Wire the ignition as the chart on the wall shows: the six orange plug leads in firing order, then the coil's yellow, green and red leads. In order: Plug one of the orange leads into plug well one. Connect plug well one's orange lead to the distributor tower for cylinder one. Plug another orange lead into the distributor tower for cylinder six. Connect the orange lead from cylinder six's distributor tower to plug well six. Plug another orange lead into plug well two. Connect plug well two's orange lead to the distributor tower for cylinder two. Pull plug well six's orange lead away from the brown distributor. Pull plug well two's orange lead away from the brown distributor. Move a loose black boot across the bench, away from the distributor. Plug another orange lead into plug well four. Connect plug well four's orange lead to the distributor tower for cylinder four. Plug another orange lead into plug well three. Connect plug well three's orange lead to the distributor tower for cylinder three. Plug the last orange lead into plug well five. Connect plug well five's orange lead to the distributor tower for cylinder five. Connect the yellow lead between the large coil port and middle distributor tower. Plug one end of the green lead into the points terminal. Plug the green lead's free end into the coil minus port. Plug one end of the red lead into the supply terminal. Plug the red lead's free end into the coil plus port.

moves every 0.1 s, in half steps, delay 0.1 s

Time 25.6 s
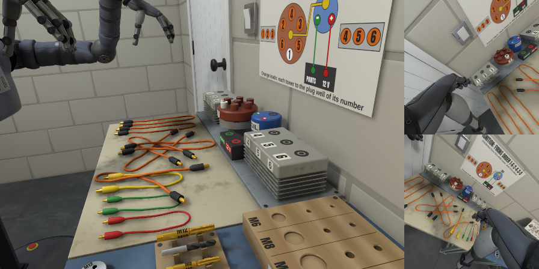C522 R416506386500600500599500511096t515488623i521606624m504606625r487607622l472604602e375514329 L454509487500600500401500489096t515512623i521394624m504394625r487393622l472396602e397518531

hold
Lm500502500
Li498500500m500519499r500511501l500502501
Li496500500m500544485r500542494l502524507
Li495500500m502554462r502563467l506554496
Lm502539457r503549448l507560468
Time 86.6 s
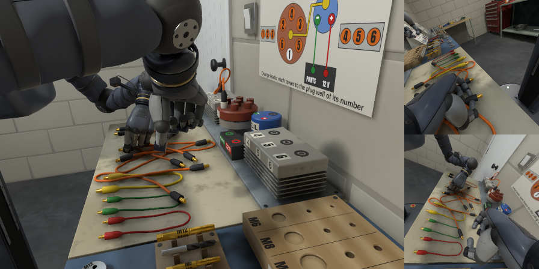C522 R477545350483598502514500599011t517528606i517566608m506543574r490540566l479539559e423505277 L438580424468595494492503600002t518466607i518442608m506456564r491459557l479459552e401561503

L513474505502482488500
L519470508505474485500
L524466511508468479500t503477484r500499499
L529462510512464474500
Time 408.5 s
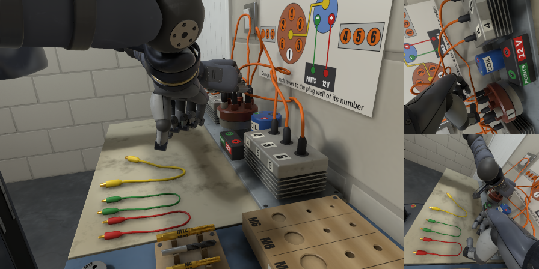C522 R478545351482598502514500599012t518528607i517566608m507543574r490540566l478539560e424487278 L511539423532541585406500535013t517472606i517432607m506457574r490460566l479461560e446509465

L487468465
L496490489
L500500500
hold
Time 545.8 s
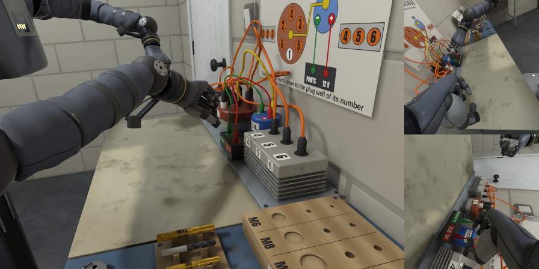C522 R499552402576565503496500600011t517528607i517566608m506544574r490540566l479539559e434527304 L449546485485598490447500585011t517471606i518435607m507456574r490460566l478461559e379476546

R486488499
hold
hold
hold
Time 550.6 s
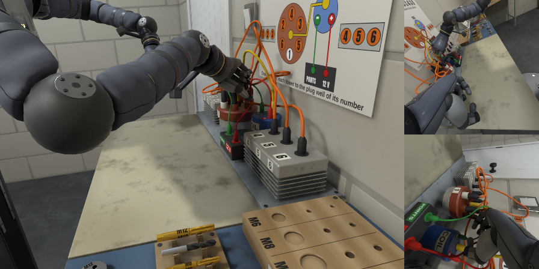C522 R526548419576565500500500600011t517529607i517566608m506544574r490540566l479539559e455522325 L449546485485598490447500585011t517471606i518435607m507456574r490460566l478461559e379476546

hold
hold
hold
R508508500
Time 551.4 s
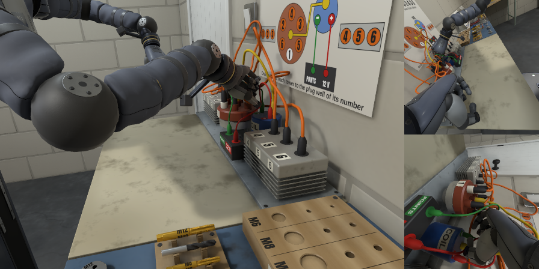C522 R530551420576565500500500600011t517529607i517565608m506544574r490540566l479539559e456523327 L449546485485598490447500585011t517471606i518435607m507456574r490460566l478461559e379476546

R519518496
R517518496
Rr500500499
hold
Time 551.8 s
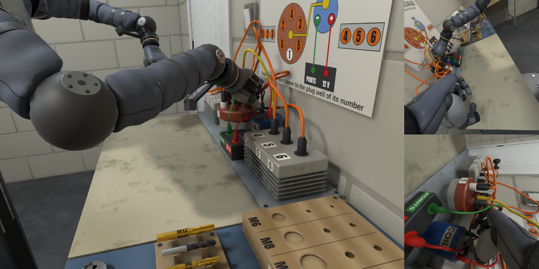C522 R532553419576564501499499600011t517529607i517565608m506544574r490540566l479539559e456522327 L449545485485598491447500585011t517471606i518435607m507456574r490460566l478461559e379476546

Rr500499499
Rt500503500i500497500
Rt500505500i501495500
hold
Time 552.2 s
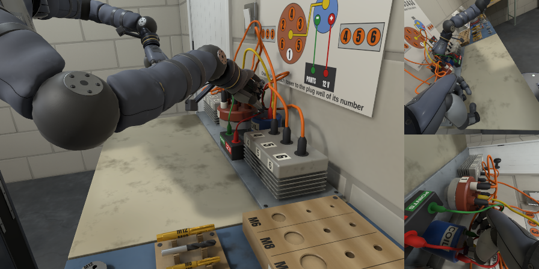C522 R532553419576564501499500600009t518530607i518564608m506544574r490540566l479539559e456522327 L449546485485598490447500585011t517471606i518435607m507456574r490460566l478461559e379476546

Ri501495500
Ri500495500r500500501
Rt499502500i500495500
Rt499503500i500495500
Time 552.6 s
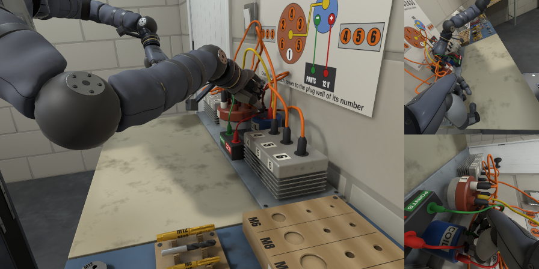C522 R532553420576564501499500600002t518534607i518558608m506544574r490540566l479539559e457523327 L449546485485598490447500585011t517471606i518435607m507456574r490460566l478461559e379476546

Rt500504499i500500499
hold
Rt500502497i501495497r500500499
Rt502511493i503486493m500500497r500500497l500501498
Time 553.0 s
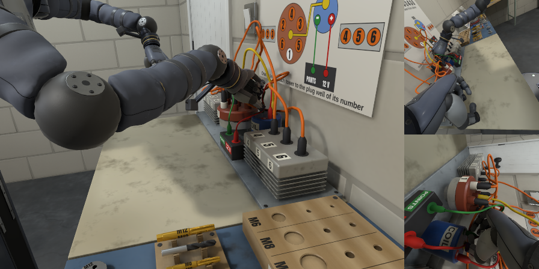C522 R532553420576564500500500600000t518536606i518558608m506544574r490540566l479539559e457523327 L449546485485598490447500585011t517471606i518435607m507456574r490460566l478461559e379476546

Rt503519488i505479487
R503504497t503522485i505477484m500500497r500500497l501500497
Rm500500497r500500497l501501498
Rt503523484m500500497r500500497l501500498
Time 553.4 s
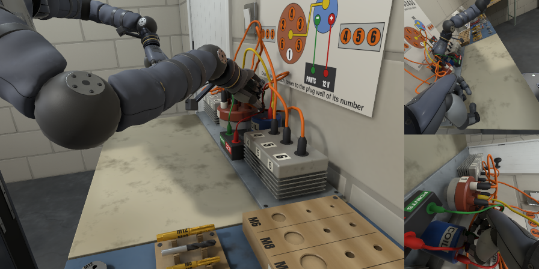C522 R532553420577564501499500600001t518535607i519557609m506544570r490540563l479540556e457523327 L449546485485598490447500585011t517471606i518435607m507456574r490460566l478461559e379476546

Ri505477483m500500497r500500497l500500498
Rt503524484m500500497l500500498
Ri505476482m500500497r500501497l500500498
R502502498
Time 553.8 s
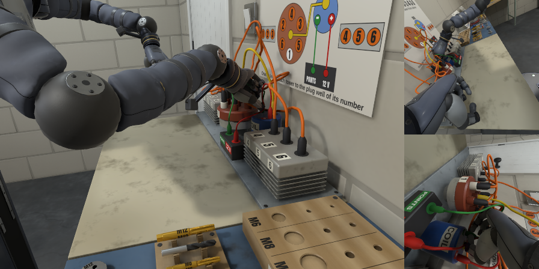C522 R532553420576564500500500600000t518535607i519556609m506544566r490540560l479540554e457523327 L449546485485598490447500585011t517471606i518435607m507456574r490460566l478461559e379476546

R500496500t503524483m500500497r500501497l500501498
R500496502
hold
R500496502t503525482i506476481m500501499r500501499l500501499
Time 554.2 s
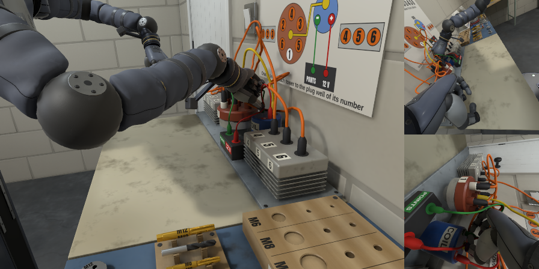C522 R532553420576565500500500600000t518535608i519556610m506544564r490541557l478541552e457523328 L450546485485598490447500585011t517471606i518435607m507456574r490460566l478461559e379476546

R498496500
hold
R500496498t503526482r499501499
R502496500
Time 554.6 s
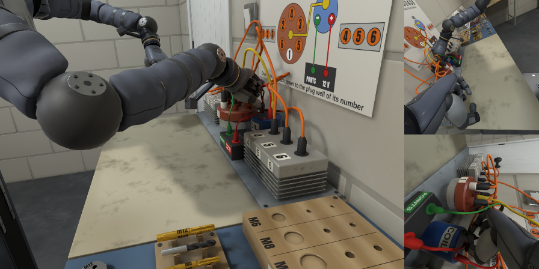C522 R532553420576565500500500600001t518535608i518556610m506545563r490542556l478542551e457523327 L450546485485598490447500585011t517471606i518435607m507456574r490460566l478461559e379476546

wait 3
R500498500t503524484i506477482r500500501
R500502498t501515491i503488489m500499504r501498502l501499503
Rt499501497i500502496m500497506r501498506l501497505
R498500498t499494500i499509498m500499510r500499505l501498507
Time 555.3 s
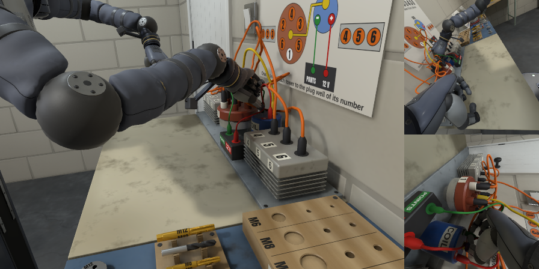C522 R532553420576565500500500600000t518535608i518556610m506544564r490542557l478541552e457523327 L449546485485598490447500585011t517471606i518435607m507456574r490460566l478461559e379476546

R488490499t499492502i499509499m500500506r500499504
R476480499t500493501i499508500m500501504r500500504l500500504
R465472501t500498499i500503500m500501502r500500504l500500502
R461466500r500500503
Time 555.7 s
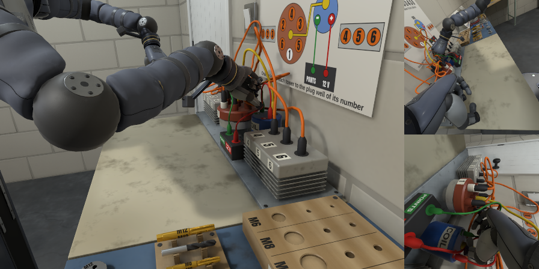C522 R530551420576565500500500600011t517528608i518565607m506543573r490540563l479539559e456522326 L450546485485598490447500585011t517471606i518435607m507456574r490460566l478461559e379476546

R457462501i500499500m500500501
R453460500
R449458499
R445454500
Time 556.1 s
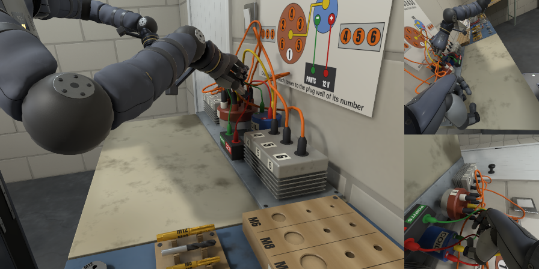C522 R519542420576565500500500600011t518528606i518565607m506543574r490540566l479539560e455522323 L450546485485598490447500585011t517471606i518435607m507456574r490460566l478461559e379476546

R442452502
R443450506i499502501
R454458513i498505502
R466464517i498509502
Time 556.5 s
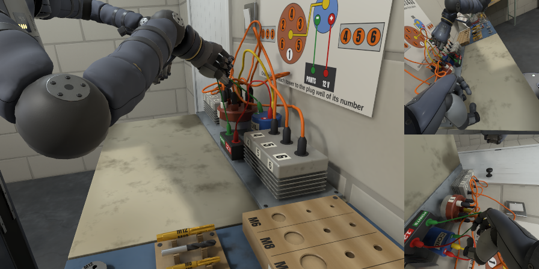C522 R511536417576565496502503600007t518528606i519558606m506543574r490540566l479539560e454522321 L451546485484598491448500585011t517471606i518435607m507456574r490460566l478461559e379476546

R469468520i497511502
Ri497512502
Ri496513502
Ri496514502
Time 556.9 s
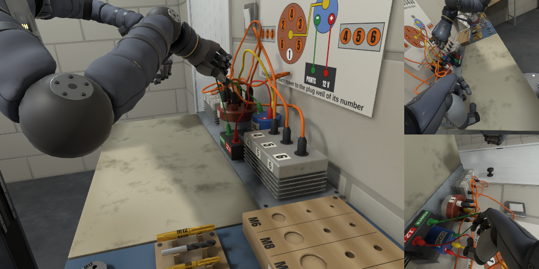C522 R511536417576565495503505600008t517528606i519559607m506543574r490540566l479539560e455522322 L451546485485598491447500585011t517471606i518435607m507456574r490460566l478461559e379476546

Ri496515502
R471468520
Ri496514501
Ri496514501
Ri495514500
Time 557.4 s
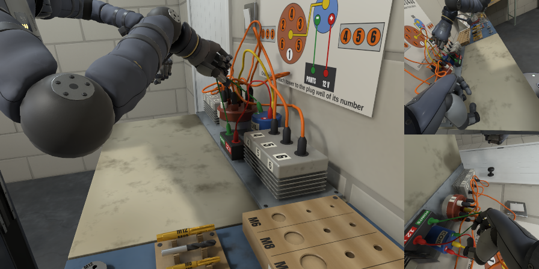C522 R511536416576565494503505600010t517529606i518564608m506543574r490540566l479539560e455521322 L451546485485598491447500585011t517471606i518435607m507456574r490460566l478461559e379476546

hold
hold
Ri496513501
hold
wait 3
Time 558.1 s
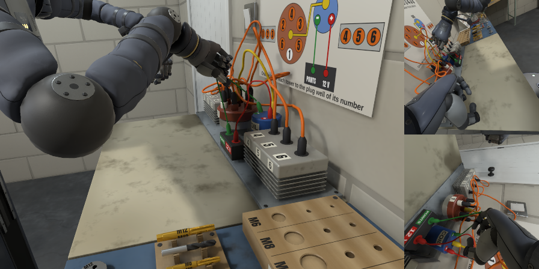C522 R511536416576565494504505600011t517528606i517565608m506543574r490540566l479539560e455521322 L451546485484598491447500585011t517471606i518435607m507456574r490460566l478461559e379476546

hold
hold
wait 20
R481478514
R491490506
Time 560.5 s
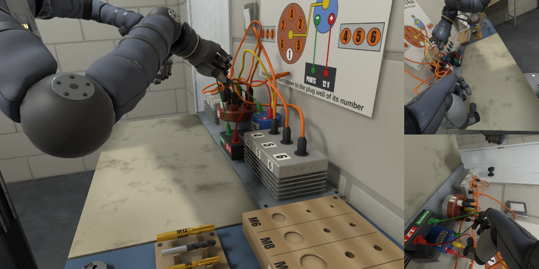C522 R511536416576565494503505600011t517528606i517565608m506543574r490540566l479539560e454521321 L451546485485598491447500585011t517471606i518435607m507456574r490460566l478461559e379476546

R496500499i496511500
R503508495i496508500
R510516490i497505500
R516520485i497502500
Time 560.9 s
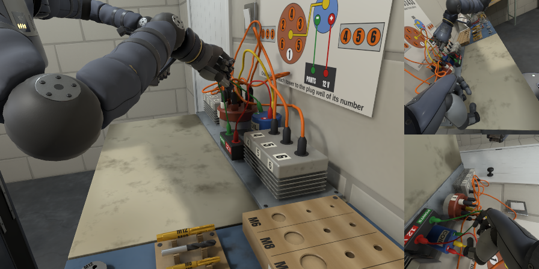C522 R513539415576565498501502600015t517528606i516574608m506543574r490540566l479539560e452521318 L449546485485598490447500585011t517471606i518435607m507456574r490460566l478461559e379476546

R510516490i498498500
R503506495i498496500
Ri500493499
Ri501493499
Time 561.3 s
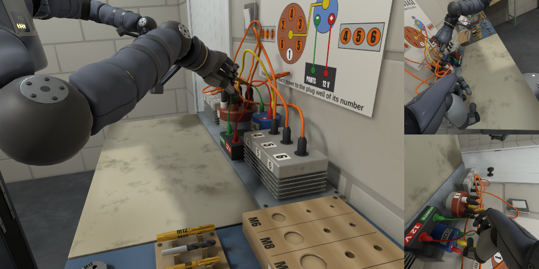C522 R515541413576565500500500600014t517528606i516572609m506543574r490540566l479539560e451521316 L449546485485598490447500585011t517471606i518435607m507456574r490460566l478461559e379476546

Ri501494499
R502500500
hold
R503504503t500505500i501495500
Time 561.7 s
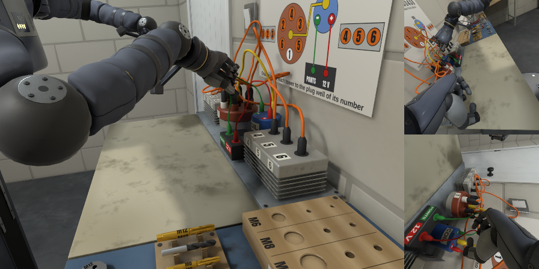C522 R515541413576565500500500600011t517529606i518565608m506543574r490540566l479539560e451521316 L449546485485598490447500585011t517471606i518435607m507456574r490460566l478461559e379476546

R507514504t500502500
R509520506t500502500i500495500
R511522506t500502500i500496500
R513522507
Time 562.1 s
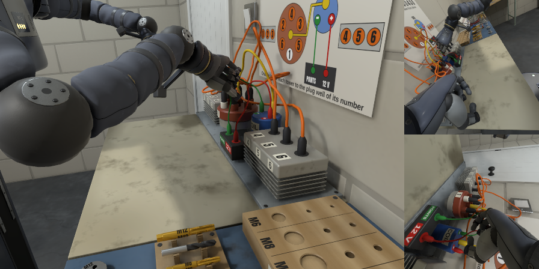C522 R517545414576565500500500600005t517532606i518560608m506543574r490540566l479539560e451523318 L449546485485598490447500585011t517471606i518435607m507456574r490460566l478461559e379476546

R511522506t500503500
R511522504t500500499i500498499
R513522505t501504497i501494497m500500498r500501498l500500498
R515520505t500500499i500499499m500501500r499500500l501500500
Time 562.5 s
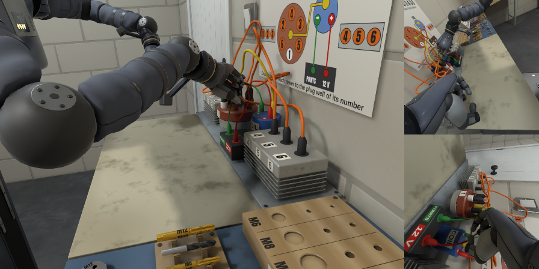C522 R520550415576565500500500600001t517534606i518557608m506543574r490540566l479539560e451524320 L449546485485598490447500585011t517471606i518435607m507456574r490460566l478461559e379476546

R517516506t501503499i501496499m500500499r500500499l500500499
R521510507t500500502i500503502m500500501r500500501l500500501
R523506509i499503501
R525504509i499504501
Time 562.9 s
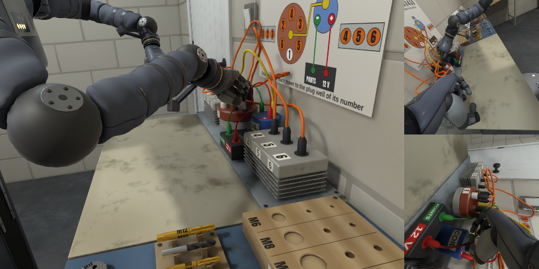C522 R524553417576565500500500600000t518536606i519556607m506543574r490540565l479539559e453524323 L449546485485598490447500585011t517471606i518435607m507456574r490460566l478461559e379476546

R525504509
R519502506
hold
hold
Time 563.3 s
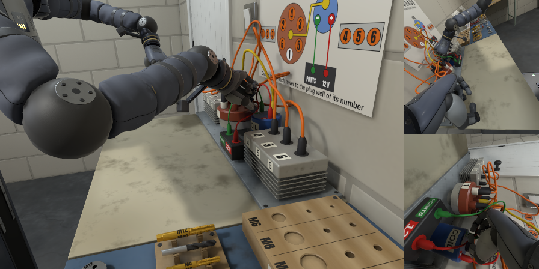C522 R528554418576565500500500600000t518536607i518558608m506544574r490540566l479539560e454524325 L449546485485598490447500585011t517471606i518435607m507456574r490460566l478461559e379476546

hold
R502500498t499492501i498509500
R507500497t499491501i498511500
R509500498i499510500
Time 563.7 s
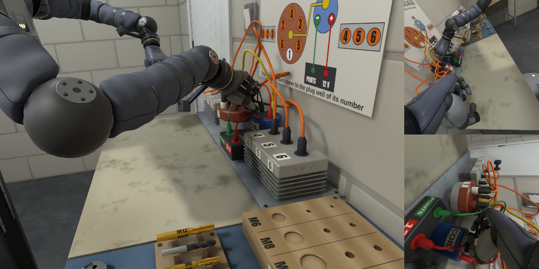C522 R529553418576565500500500600009t517530607i517565608m506544574r490540566l479539560e455524325 L449546485485598490447500585011t517471606i518435607m507456574r490460566l478461559e379476546

R506500499t500497499i499507500
R504500499
R506498499t500500499i499502500
hold
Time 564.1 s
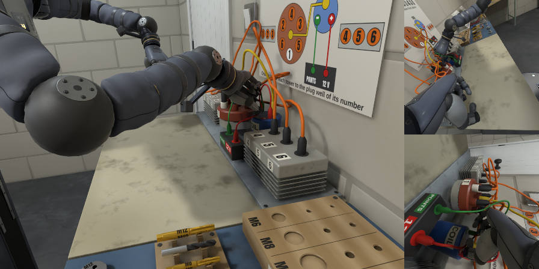C522 R530554417576565500500500600015t517527606i517570607m506544574r490540566l479539560e455523325 L449546485485598490447500585011t517471606i518435607m507456574r490460566l478461559e379476546

Ri500499500
hold
Ri500498500
hold
R508500502i500498500
R513500505
R517500506
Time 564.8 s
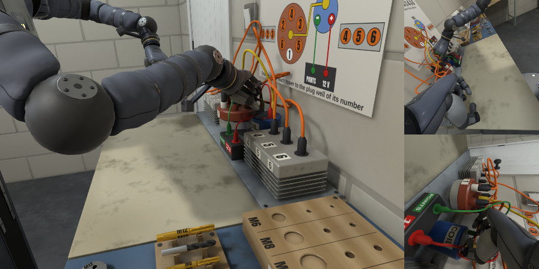C522 R530553418576565501499500600013t517527606i517568607m506544574r490540566l479539560e456523325 L449546485485598490447500585011t517471606i518435607m507456574r490460566l478461559e379476546

R520502504i500498500
R518504502i500499501
Ri500498501r500500501
R514506501
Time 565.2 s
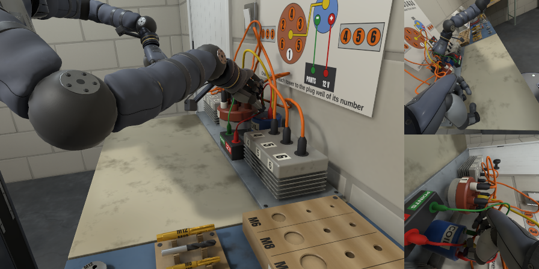C522 R532553419577564502498499600013t517527606i517567608m506544574r490540566l479539560e456522326 L449545485485598491447500585011t517471606i518435607m507456574r490460566l478461559e379476546

Rt500500501
Ri500499499
R510508500t500503500i501496499
R506506501498496502500t500503499i501495498r500500499l500500499
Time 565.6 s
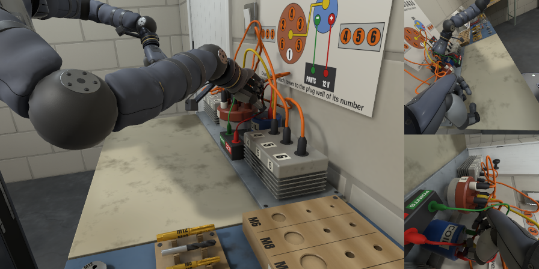C522 R532552419577564502498499600012t518527607i517566608m506544574r490540566l479539560e456522326 L449545485485598491447500585011t517471606i518435607m507456574r490460566l478461559e379476546

R502506500498486502500t500502500i501498500l501500500
R503508503496482501500t500503499i501496499m500500499l500500499
R505510505496484501500t500501500i500501500m500500501l500500501
R505506503498490502500m500500501r500500501
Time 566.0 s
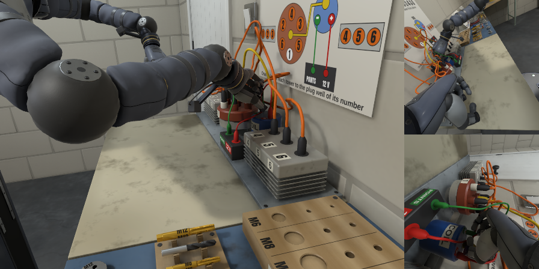C522 R532553419576564510487500599006t518531606i518561607m506543573r490540565l479539559e459517324 L449546485485598490447500585011t517471606i518435607m507456574r490460566l478461559e379476546

Ri499503501
hold
Rt499500501
hold
R502504502l500500499
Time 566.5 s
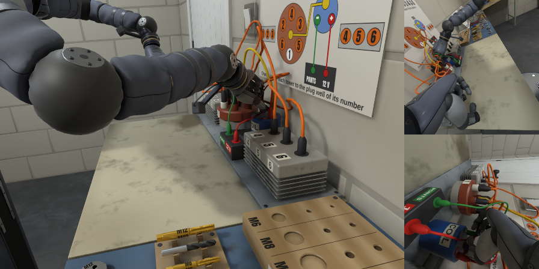C522 R532553419575565512484500599008t518531607i518563608m506543575r490540566l479539560e459516323 L449546485485598490447500585011t517471606i518435607m507456574r490460566l478461559e379476546

R503504503t499500500
hold
R503504503i500501501l501499500
Rr499500500
hold
Rt499504500i500497500
Rt500505500i501495500l500501500
Ri501494500r501500500
Ri501494499
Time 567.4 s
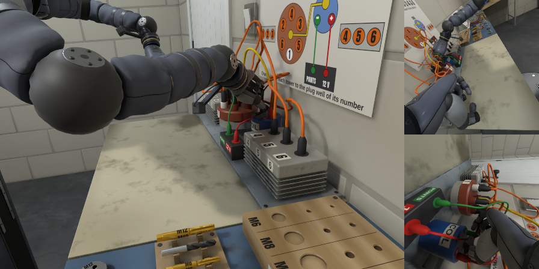C522 R533553420575565512484500599003t518533607i518560609m506543574r489540566l479539559e459516324 L449546485485598490447500585011t517471606i518435607m507456574r490460566l478461559e379476546

Ri500499499
Rt500502499
Rt500503499
Rt500504500
Rt499504500
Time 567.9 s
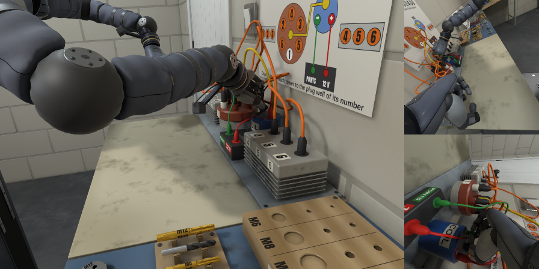C522 R533553420575565512484500599001t518536607i518559608m506543574r491540566l479539559e459516324 L449546485485598490447500585011t517471606i518435607m507456574r490460566l478461559e379476546

hold
Rt500501498i501496498
Rt501510493i502488493m500500497r500501498l500500498
Rt502518487i504481487r500500497
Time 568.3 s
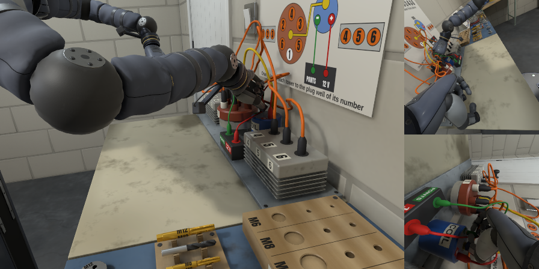C522 R533553420575565512484500599000t518536606i518559608m506543574r491540565l479539559e459516324 L449546485485598490447500585011t517471606i518435607m507456574r490460566l478461559e379476546

Rt503522484i505478484m500500497l501500497
Rm500500497r499500497
Rm500500497l501500498
Rt503523484m500500497r500500497l500500498
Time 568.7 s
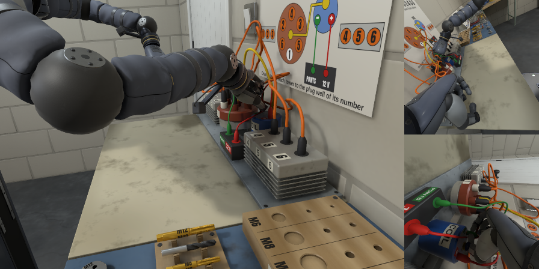C522 R533553420575565512484500599000t518536607i518558608m506544570r490540561l479539556e460516324 L449546485485598490447500585011t517471606i518435607m507456574r490460566l478461559e379476546

Rm500500497l500500498
Ri505478484m500500497r500501497l500500498
hold
Rm500500497r500501498l500501498
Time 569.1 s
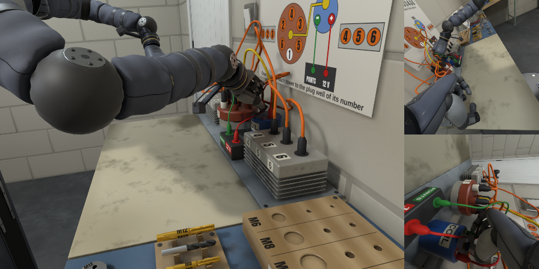C522 R533553420575565512484500599000t518536607i518558608m506544565r490541558l479540553e460516324 L449546485485598490447500585011t517471606i518435607m507456574r490460566l478461559e379476546

hold
R502502500
R502500498t503524483i505478484m500501499r499501499l500501499
R502496498
R502494500
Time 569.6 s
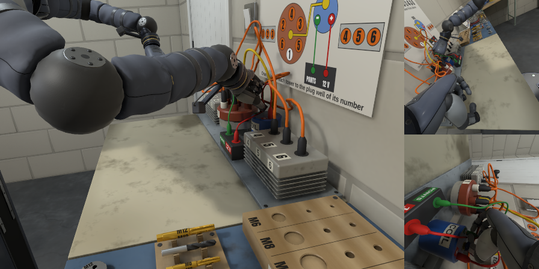C522 R532553420575565512484500599000t518536607i518558608m506544563r490542556l478541551e460516323 L449546485485598490447500585011t517471606i518435607m507456574r490460566l478461559e379476546

R500492500i505477484m500501499r500502499
R500488498
R500486498t503525481i505477483
R502484498
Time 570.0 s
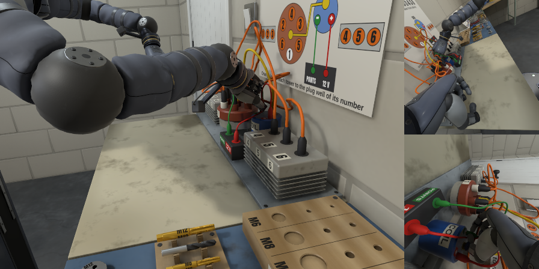C522 R532553420575565512484500599000t519536608i519557609m506545562r490543556l478541551e460516323 L450546485485598490447500585011t517471606i518435607m507456574r490460566l478461559e379476546

R502482498
R500486498
R500492500
hold
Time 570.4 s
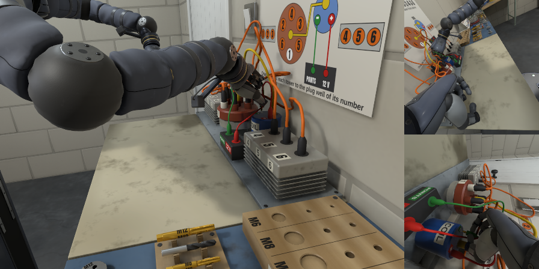C522 R532550419575565512484500599000t519536608i519557609m506545562r490543556l478541551e460515323 L449546485485598490447500585011t517471606i518435607m507456574r490460566l478461559e379476546

hold
hold
R503504503
R507508506
R505508505
